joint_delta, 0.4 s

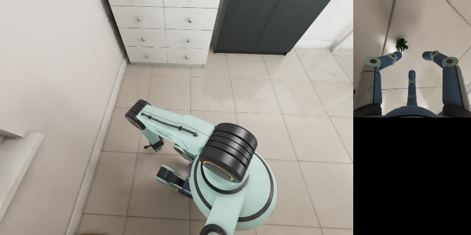R joints 4 93 83 24 -26 42, 365 -81 118, 22 -21 -95, 33 -90 27, 52, tips 0 -34 147, 29 17 146, -29 17 147. Torso joints 5. Base. Head -60 62. Camera 57 154 1235, 23 -41 -88, -87 -50 0

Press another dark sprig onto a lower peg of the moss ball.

R495507495503497508499t500500500i499500500m501500500 B500500500 E501500
